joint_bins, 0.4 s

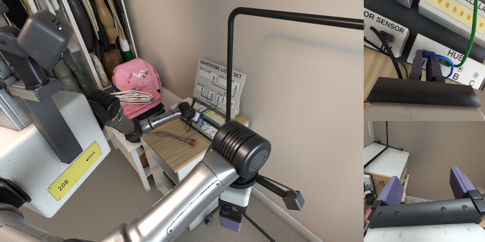R joints 96 4 -71 61 -94 110 -122, 603 12 496, 0 0 -100, 0 -100 0, 94. L joints -20 26 49 94 12 -70 37, 206 743 73, 14 55 -82, 97 -24 0, 12. Torso joints 530. Base. Camera 639 -239 937, -38 68 -63, 91 40 -12

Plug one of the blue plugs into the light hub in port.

128 128 128 128 128 128 128 255 128 127 127 128 127 129 128 0 128 128 128 128
